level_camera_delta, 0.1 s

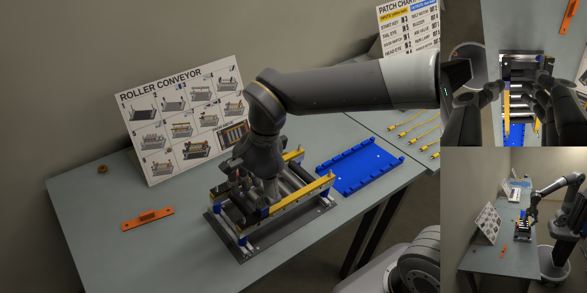R 70 643 542, -6 100 3, -52 -6 86, 34, tips 0 -30 176, 30 27 178, 0 28 178, -30 28 178. Base. Camera 1635, -1 67 74, 100 1 0

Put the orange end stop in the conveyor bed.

R455503510500500500494t500503499i500499500m500499500r500499500 B500500500
